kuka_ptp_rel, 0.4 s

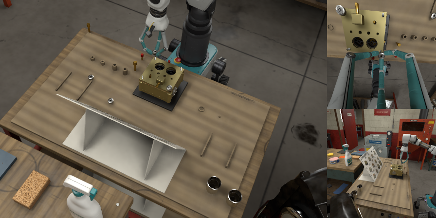R joints 123 19 -77 105 111 -103 -159, 558 47 152, 0 0 -100, -35 -94 0, 17, tips 0 -15 198, 13 7 199, -13 7 199. Torso joints 154. Base. Camera 1451 535 1250, -51 -24 -83, -51 86 7

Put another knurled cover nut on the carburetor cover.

PTP_REL {A1 0.01, A2 0.04, A3 -0.01, A4 0.16, A5 0.03, A6 0.06, A7 0.11}
GRIP(2.5)
